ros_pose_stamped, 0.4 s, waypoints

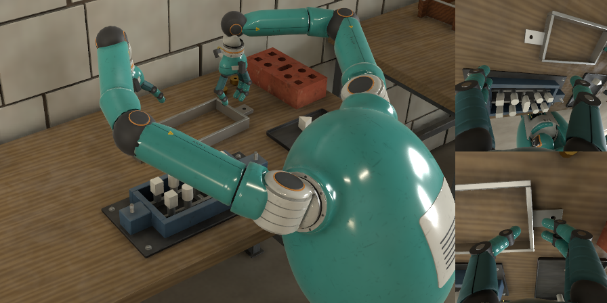R 510 -343 918, 0 0 -100, -33 -94 0, 34, tips 0 -26 145, 12 25 147, -12 25 146. L 575 17 1032, -10 -26 -96, -23 -93 27, 126, tips 0 75 145, 12 -74 147, -12 -74 147. Base. Camera -391 1312 2059, 39 -72 -58, -87 -49 2
right_pose: {position: {x: 0.5100, y: -0.3435, z: 0.9175}, orientation: {x: 0.985, y: -0.170, z: 0.001, w: 0.001}}
right_gripper: {position: 0.0337}
right_thumb: {thumb_x: 0.0000, thumb_y: -0.0259, thumb_z: 0.1451}
right_index: {index_x: 0.0115, index_y: 0.0252, index_z: 0.1468}
right_middle: {middle_x: -0.0115, middle_y: 0.0248, middle_z: 0.1463}
left_pose: {position: {x: 0.5749, y: 0.0170, z: 1.0323}, orientation: {x: 0.983, y: -0.123, z: -0.034, w: 0.135}}
left_gripper: {position: 0.1261}
left_thumb: {thumb_x: 0.0000, thumb_y: 0.0751, thumb_z: 0.1455}
left_index: {index_x: 0.0115, index_y: -0.0741, index_z: 0.1465}
left_middle: {middle_x: -0.0115, middle_y: -0.0741, middle_z: 0.1465}
base: {forward: 0.0000, left: 0.0000, turn_left: 0.000}

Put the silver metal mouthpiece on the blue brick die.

right_pose: {position: {x: 0.5096, y: -0.3434, z: 0.9174}, orientation: {x: 0.985, y: -0.170, z: 0.000, w: 0.001}}
right_gripper: {position: 0.0338}
right_thumb: {thumb_x: 0.0000, thumb_y: -0.0261, thumb_z: 0.1452}
right_index: {index_x: 0.0115, index_y: 0.0253, index_z: 0.1469}
right_middle: {middle_x: -0.0115, middle_y: 0.0249, middle_z: 0.1461}
left_pose: {position: {x: 0.5822, y: -0.0430, z: 1.0148}, orientation: {x: 0.987, y: -0.149, z: 0.014, w: 0.057}}
